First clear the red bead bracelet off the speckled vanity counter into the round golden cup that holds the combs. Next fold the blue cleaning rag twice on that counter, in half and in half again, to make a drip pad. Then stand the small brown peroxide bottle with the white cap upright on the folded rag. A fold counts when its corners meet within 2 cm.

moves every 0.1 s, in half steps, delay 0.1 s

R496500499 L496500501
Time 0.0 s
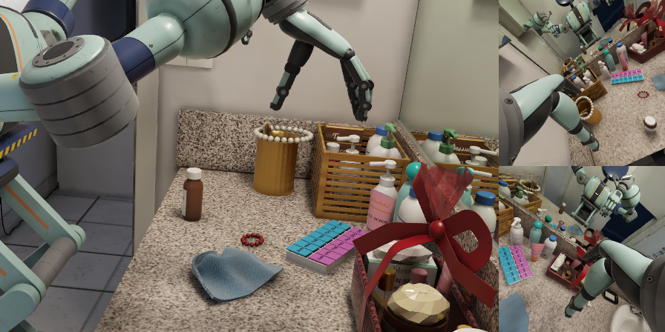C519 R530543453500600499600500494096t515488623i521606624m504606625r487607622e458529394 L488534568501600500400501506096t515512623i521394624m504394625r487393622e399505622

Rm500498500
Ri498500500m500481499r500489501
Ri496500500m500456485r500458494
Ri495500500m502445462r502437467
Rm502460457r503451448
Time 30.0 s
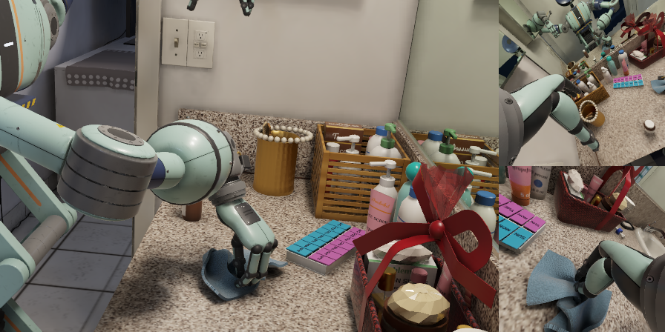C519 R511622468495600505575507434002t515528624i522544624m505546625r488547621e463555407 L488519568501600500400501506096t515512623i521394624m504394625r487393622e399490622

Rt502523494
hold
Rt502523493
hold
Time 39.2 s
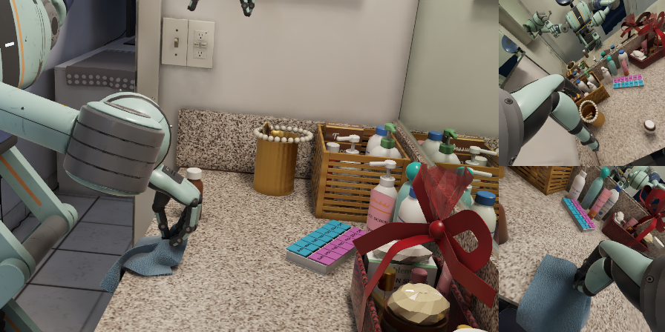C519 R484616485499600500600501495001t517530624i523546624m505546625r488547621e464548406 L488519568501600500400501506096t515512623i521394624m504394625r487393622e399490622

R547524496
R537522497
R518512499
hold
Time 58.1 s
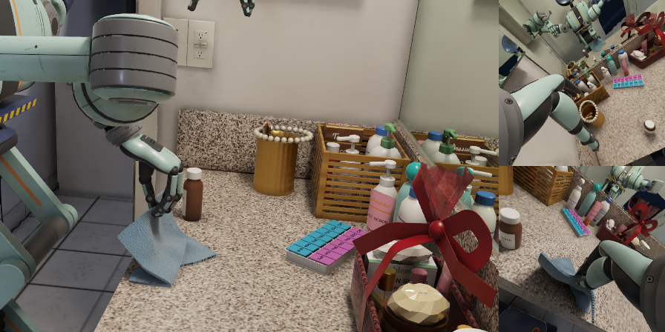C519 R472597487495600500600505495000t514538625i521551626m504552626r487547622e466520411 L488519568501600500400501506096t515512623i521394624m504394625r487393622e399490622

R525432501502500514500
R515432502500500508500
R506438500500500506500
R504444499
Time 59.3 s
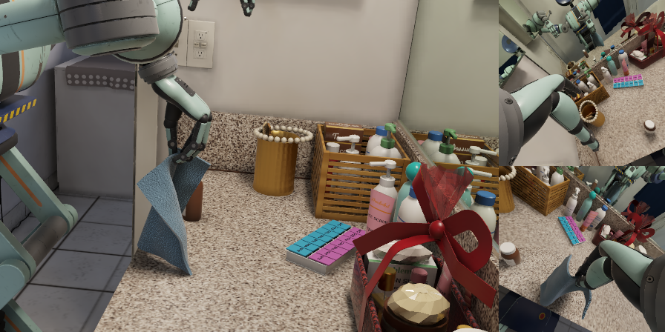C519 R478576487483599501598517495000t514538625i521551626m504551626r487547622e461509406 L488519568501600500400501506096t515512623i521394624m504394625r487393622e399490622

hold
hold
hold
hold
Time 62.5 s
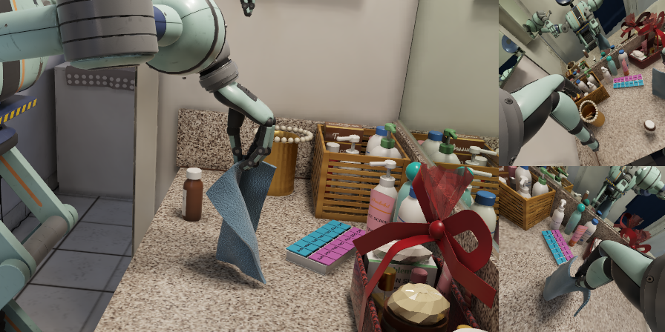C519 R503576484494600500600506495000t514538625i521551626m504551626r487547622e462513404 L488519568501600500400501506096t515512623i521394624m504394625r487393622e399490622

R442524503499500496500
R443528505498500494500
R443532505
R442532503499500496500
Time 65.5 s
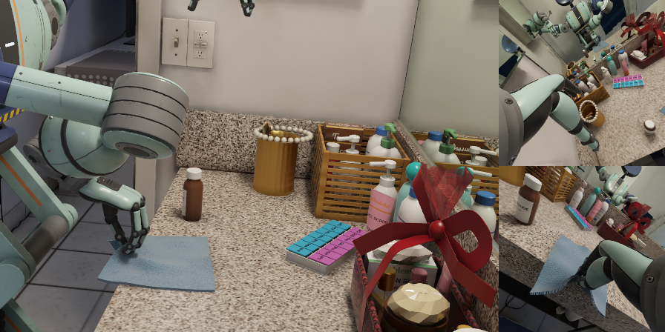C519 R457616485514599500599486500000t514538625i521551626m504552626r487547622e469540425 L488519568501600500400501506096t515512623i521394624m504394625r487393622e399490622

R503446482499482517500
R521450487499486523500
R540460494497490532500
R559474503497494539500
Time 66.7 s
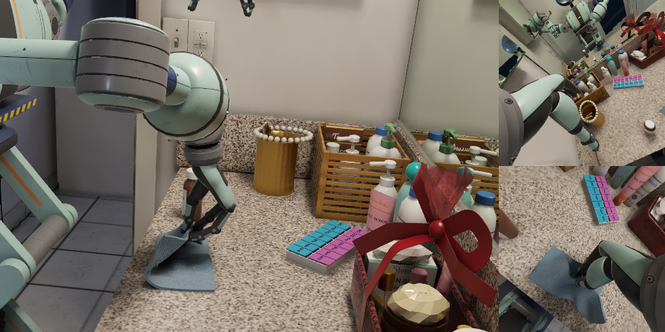C519 R487611485450586495586551510000t514538625i521551626m504551625r487547622e466526409 L489519568501600500400501506096t515512623i521394624m504394625r487393622e399490622

R521532502498500515500
R520530502498500515500
R515528502498500513500
R509516502
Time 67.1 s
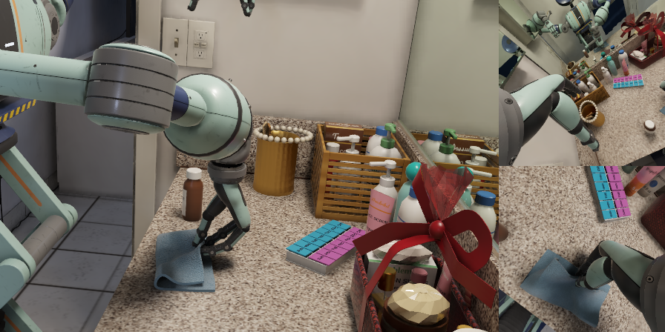C519 R491618485440579493579561509000t514538625i521551626m504551625r487547622e468533414 L488519568501600500400501506096t515512623i521394624m504394625r487393622e399490622

R500504500
hold
hold
hold
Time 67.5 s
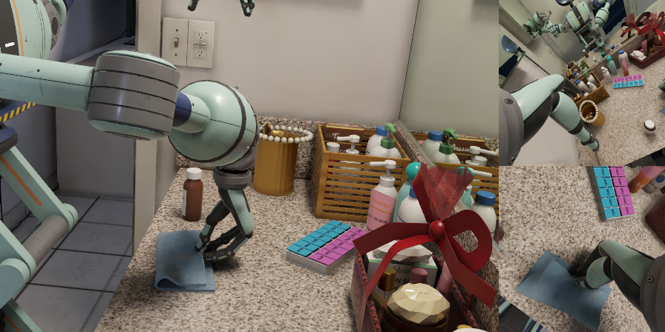C519 R491619485439579493579561509000t514538625i521551626m504551625r487547622e468534414 L488519568501600500400501506096t515512623i521394624m504394625r487393622e399490622

hold
R502500491
R502500480
R502502480
R503504489
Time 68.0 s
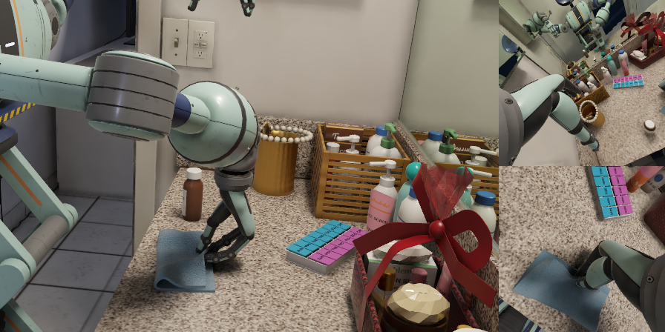C519 R492619483439579493579561509000t514538625i521551626m504551625r487547622e467534412 L488519568501600500400501506096t515512623i521394624m504394625r487393622e399490622

R501504502
R500502513
R499500519
R499498519
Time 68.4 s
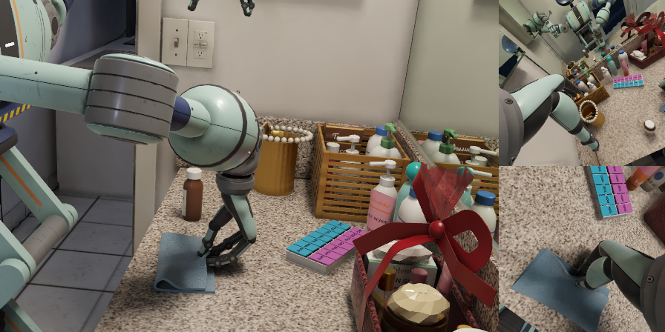C519 R493620484439579493579561509000t514538625i521551626m504551625r487547622e468535414 L488519568501600500400501506096t515512623i521394624m504394625r487393622e399490622

R497498511
hold
hold
hold
hold
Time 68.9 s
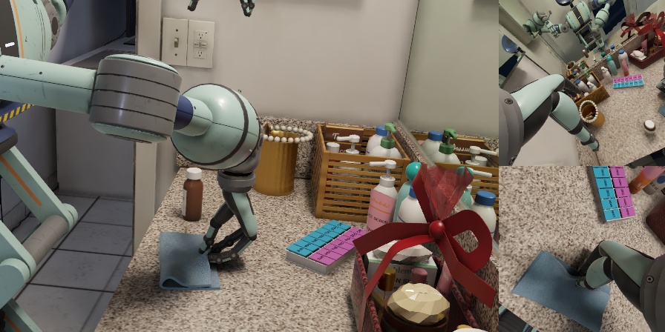C519 R493620486439579493579561509000t514538625i521551626m504551625r487547622e468535416 L488519568501600500400501506096t515512623i521394624m504394625r487393622e399490622

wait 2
R500496500t503523491i499487494m500495497r500502500
R504494499t502510496i500498498m500503499r500507500
R506494500t501496498i501510500m500511500r499519502
R507492502t501490499i500513500m500512500r500513500
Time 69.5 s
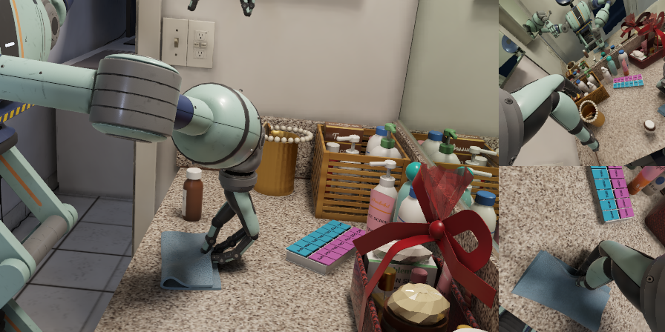C519 R495620486439579493579561509001t514539624i521555626m504556625r487555623e468535416 L488519568501600500400501506096t515512623i521394624m504394625r487393622e399490622

R511484503t501488500i500513500m500511501r501506498
R518474503t501498501i500501500m500500501r501499499
R513468500499508496500t500499500i500499500m500499500r500502500
R502468499497520490500t500498500i500502500m500502500r500506500
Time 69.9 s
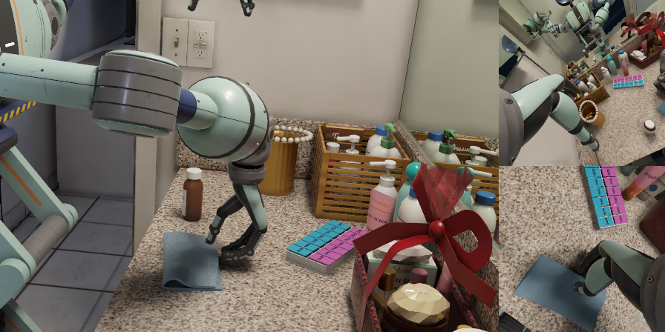C519 R498615486440580494580560507017t515531625i521563626m504562626r488561622e468533417 L488519568501600500400501506096t515512623i521394624m504394625r487393622e399490622

R489466497496538480500t500493500i500507500m500508500r500509500
R475466495493556471500t500490500i500510500m500510500r500510500e495454491
R467468493491564469500t500489500i500511500m500511500r500511500
R461472495491566469500t500489500i500511500m500511500r500511500e499486504
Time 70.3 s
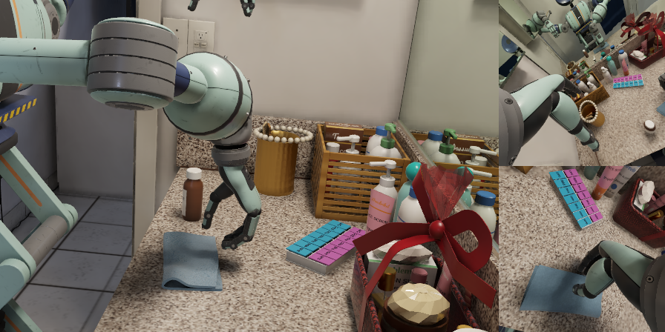C519 R494608486461591512585540467041t515519624i521575626m504575626r488575622e467522414 L488519568501600500400501506096t515512623i521394624m504394625r487393622e399490622

R459478496489568470500t500489500i500511500m500511500r500511500e504526507
R461488497482576474500t500489500i500511500m500511500r500511500e512534540
R463496496473584479500t500488500i500511500m500511500r500511500e516522573
R463502501470586482500t500488500i500511500m500511500r500511500e513508592
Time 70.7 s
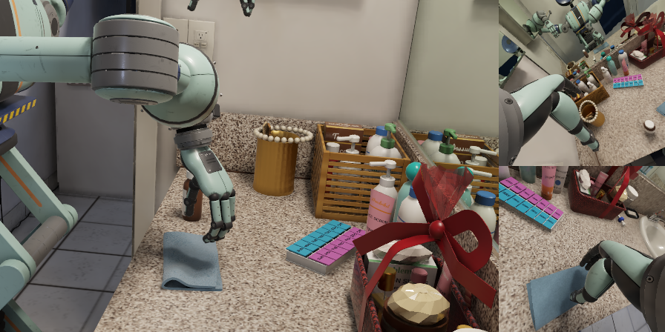C519 R488605485486598513562519424066t515507625i521588626m504588626r488588622e468524421 L488518568501600500400501506096t515512623i521394624m504394625r487393622e399490622

R463508503470582484500t500490500i500509500m500509500r500509500e508514589
R469506501475568487500e504524570
R477504499483548491500e502526548
R487502498490526495500e501518523
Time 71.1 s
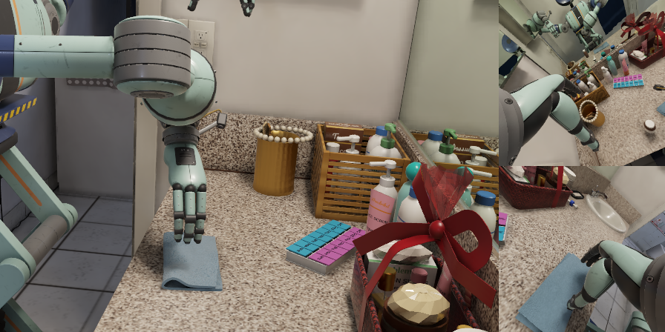C519 R483607484500600499518499402085t515497625i521597626m504596626r488597622e470527436 L488519568501600500400501506096t515512623i521394624m504394625r487393622e399490622

R496500499498508499500e500510508
hold
hold
R494518502500502500500t500497500i500503500m500503500r500503500
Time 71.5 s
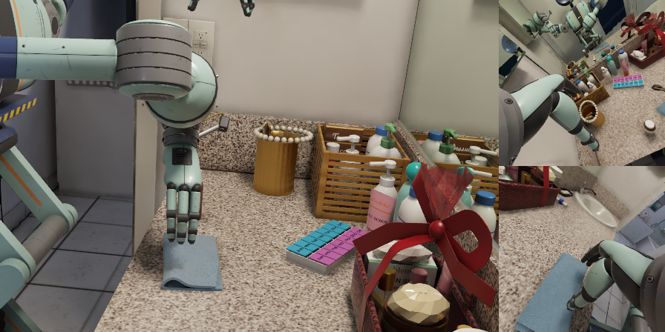C519 R483607484501600498514498401085t515497625i521597626m504597626r488597622e470527437 L488519568501600500400501506096t515512623i521394624m504394625r487393622e399490622

R492536502500504500500m500504500r500504500
R494542502500504500500t500497500e502548506
R497540503500504500500i500501500e499558498
R501532502e499552496
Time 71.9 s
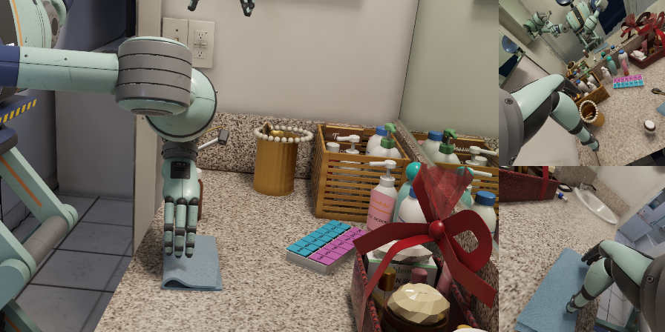C519 R482616485500600497511498401092t515493624i521600626m504600626r488600622e470536438 L488519568500600500400501506096t515512623i521394624m504394625r487393622e399490622

R507522502e498538499
R509522502
R509516502500496500500
R502512501500480500500
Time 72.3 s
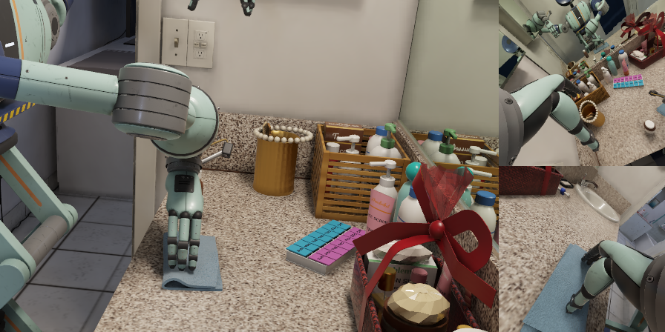C519 R484621485500600497514497401093t514493624i521601626m504600626r488601622e469541438 L488519568501600500400501506096t515512623i521394624m504394625r487393622e399490622

R496504501501462498500r500499500
R492500500502450499500t500505502i500497501m500499500r500496500
R492500500500446500500t500511502i500495501m500498500
R492500500500446500500t500512502i500493501m501497500r500497500
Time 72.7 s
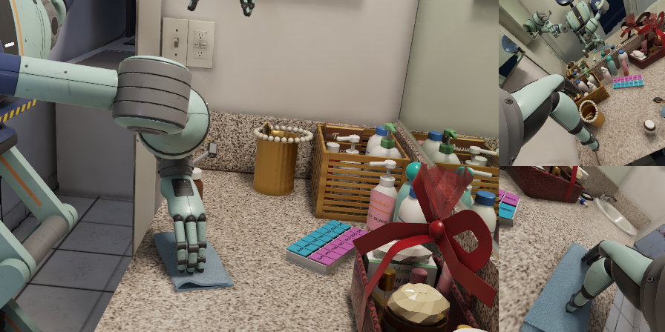C519 R484621485501600498545498411088t516497625i521599626m503599626r488597622e470537436 L488519568501600500400501506096t515512623i521394624m504394625r487393622e399490622

R492500500500446500500r500498500e501492481
R492500500500446500500t499503500i500498500r500498500e500492473
R492502500500444500500t499499500i500501500r500498500e501488475
R488502502499444498500t499496499r500498500e500492473
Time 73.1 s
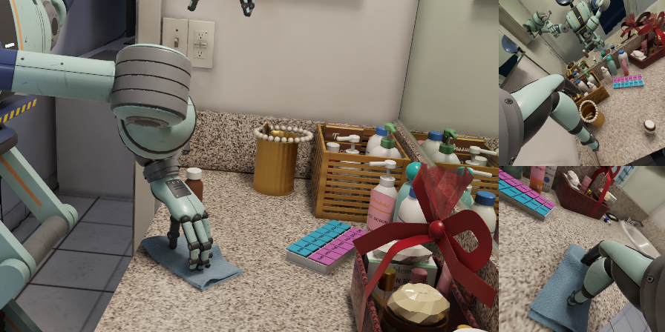C519 R483621486502600499577498436079t516503626i521595627m504597626r488595622e470533432 L488519568501600500400501506096t515512623i521394624m504394625r487393622e399490622

R482502503500446500500t499496499i500502499e499508461
R478502504498446501500t499496499m500501500e496516453 Le518488490
R478502503500446500500t499497499e495518447
R478500503500448500500e494504454
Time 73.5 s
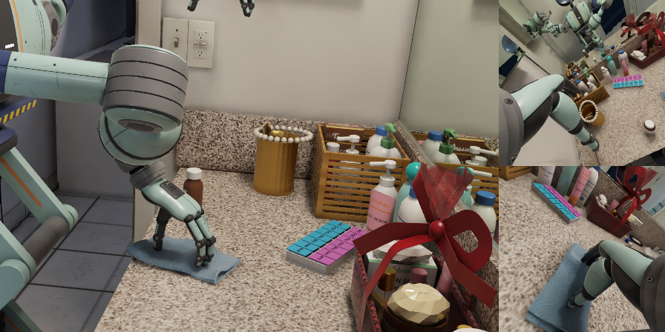C519 R479621487502600499596498472085t516498625i521597626m504598626r488594622e469535423 L488519568501600500400501506096t515512623i521394624m504394625r487393622e399490622

R478498503499452498500t499498500e493506456
R480480502500472492500t499497500i500502500m500501500r500502500e496498472
R480460502500490487500t500495499i500505500m500504500r500507500e499490490
R482452503500498485500t500494499i500506500m500506500r500509500e500482500
